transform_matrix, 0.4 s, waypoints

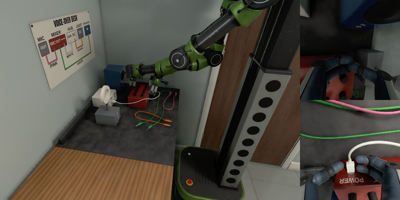R 493 -145 35, 23 1 -97, -3 100 1, 25, tips 0 -22 130, 12 20 130, -12 21 131. L 634 -156 88, 16 -42 -89, -2 -91 42, 0, tips 0 3 128, 12 -4 130, -12 -2 130. Base. Camera 328 952 688, 14 -83 -54, -98 -18 2
right matrix: -0.973 -0.029 0.231 0.493 -0.027 1.000 0.013 -0.145 -0.231 0.006 -0.973 0.035; gripper: 0.025; thumb: 0.000 -0.022 0.130; index: 0.012 0.020 0.130; middle: -0.012 0.021 0.131
left matrix: 0.988 -0.019 0.156 0.634 0.049 -0.907 -0.418 -0.156 0.149 0.421 -0.895 0.088; gripper: 0.000; thumb: 0.000 0.003 0.128; index: 0.012 -0.004 0.130; middle: -0.012 -0.002 0.130
base: 0.000 0.000 0.000

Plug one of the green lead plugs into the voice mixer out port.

right matrix: -0.972 -0.029 0.233 0.492 -0.027 1.000 0.012 -0.145 -0.233 0.005 -0.972 0.035; gripper: 0.027; index: 0.012 0.021 0.130
left matrix: 0.987 -0.022 0.161 0.633 0.049 -0.904 -0.425 -0.156 0.155 0.427 -0.891 0.093; thumb: 0.000 0.001 0.128; index: 0.012 -0.002 0.130; middle: -0.012 -0.002 0.129
